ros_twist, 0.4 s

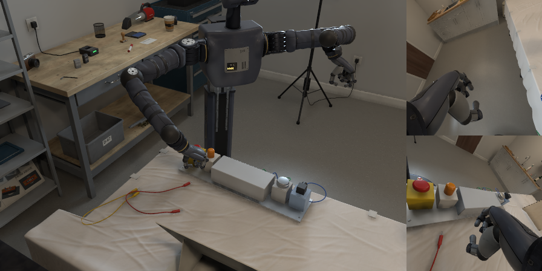R 489 -312 130, -1 -2 -100, 5 100 -2, 11, tips 17 28 106, 18 66 107, 7 43 74, -10 40 67, -21 39 60. L 444 358 392, 9 -16 -98, -32 -94 12, 16, tips 17 -25 107, 17 -69 108, 6 -43 74, -10 -40 66, -21 -39 59. Base. Camera 1637 -622 1081, -80 24 -55, 29 96 0

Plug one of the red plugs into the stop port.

right_twist: {linear: {x: -0.025, y: -0.040, z: -0.052}, angular: {x: 0.11, y: 0.10, z: -0.70}}
right_gripper: {position: 0.011}
right_thumb: {thumb_x: 0.000, thumb_y: 0.000, thumb_z: 0.000}
right_index: {index_x: 0.000, index_y: 0.000, index_z: 0.000}
right_middle: {middle_x: 0.000, middle_y: 0.000, middle_z: 0.000}
right_ring: {ring_x: 0.000, ring_y: 0.000, ring_z: 0.000}
right_little: {little_x: 0.000, little_y: 0.000, little_z: 0.000}
left_twist: {linear: {x: 0.000, y: 0.000, z: 0.000}, angular: {x: 0.00, y: 0.00, z: 0.00}}
left_gripper: {position: 0.016}
left_thumb: {thumb_x: 0.000, thumb_y: 0.000, thumb_z: 0.000}
left_index: {index_x: 0.000, index_y: 0.000, index_z: 0.000}
left_middle: {middle_x: 0.000, middle_y: 0.000, middle_z: 0.000}
left_ring: {ring_x: 0.000, ring_y: 0.000, ring_z: 0.000}
left_little: {little_x: 0.000, little_y: 0.000, little_z: 0.000}
cmd_vel: {linear: {x: 0.000, y: 0.000}, angular: {z: 0.000}}
